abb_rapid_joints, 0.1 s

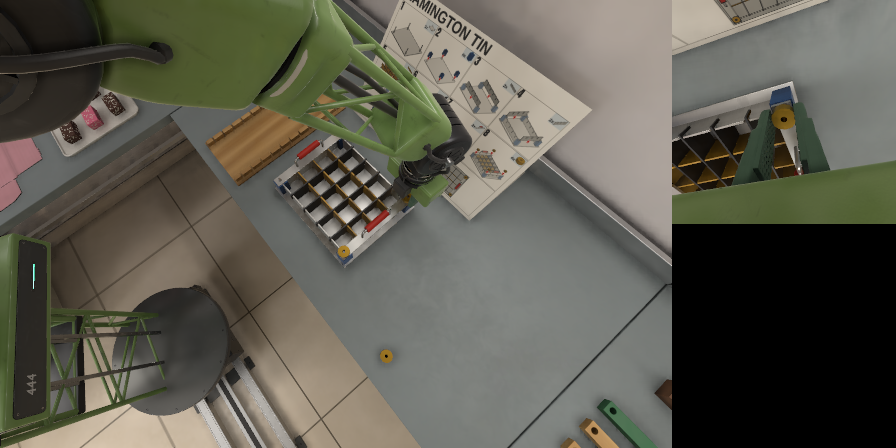R joints -5 55 87 0 38 164, 968 77 914, 0 0 -100, 35 -94 0, 23. Torso joints 755. Base. Camera 781 -144 1556, 3 32 -95, 95 -30 -7
MoveAbsJ [-4.9,55.2,86.9,-0.2,38.1,164.4], vmax, fine, tool0;
g_MoveTo 23.0;
Set_torso [754.9];
Set_base [0.0,0.0,0.0];

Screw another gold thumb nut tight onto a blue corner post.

MoveAbsJ [-4.9,55.1,86.8,-0.2,38.3,164.4], vmax, fine, tool0;
g_MoveTo 38.0;
